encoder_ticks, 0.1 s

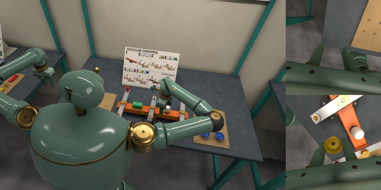R joints 102 70 -93 125 -124 110 126, 387 -308 173, 0 0 -100, 96 -29 0, 40. L joints 128 79 -109 115 142 -121 76, 391 402 242, 0 0 -100, -1 -100 0, 45. Torso joints 339. Base. Camera -317 -293 1019, 68 11 -72, 18 -98 3
3207,2847,989,3470,642,3300,3485,40,3505,2949,806,3353,3659,669,2914,45,339,0,0,2048

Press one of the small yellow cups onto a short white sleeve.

3195,2770,1012,3501,652,3304,3547,30,3505,2949,806,3352,3659,669,2913,45,339,0,0,2048
